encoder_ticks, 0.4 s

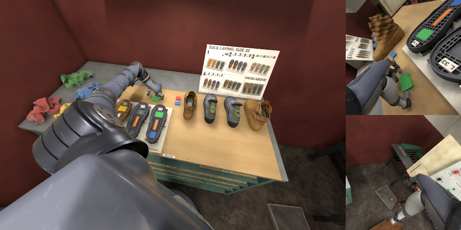R joints 69 91 -45 127 73 -90 58, 422 -421 364, 0 0 -100, 91 -42 0, 96, tips 15 -12 123, 21 106 124, 4 106 125, -13 107 122, -28 104 102. L joints 22 55 -8 49 92 -86 -99, 450 556 20, 0 0 -100, -42 91 0, 36, tips 15 -11 112, 15 -82 113, 6 -43 74, -10 -40 66, -21 -39 60. Torso joints 800. Base. Head 45 53. Camera 102 52 643, 42 42 -80, 70 -71 0
2837,3088,1540,3491,2879,1019,2703,96,15,-12,123,21,106,124,4,106,125,-13,107,122,-28,104,102,2300,2678,1952,2605,3095,1075,926,36,15,-11,112,15,-82,113,6,-43,74,-10,-40,66,-21,-39,60,800,0,0,2048,2557,2656

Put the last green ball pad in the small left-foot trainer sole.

2838,3081,1541,3490,2876,1013,2705,96,15,-12,123,21,106,124,4,106,125,-13,107,122,-28,104,102,2319,2661,1941,2563,3082,1080,897,36,15,-11,113,15,-82,114,6,-43,74,-10,-40,66,-21,-39,60,800,0,0,2048,2556,2656
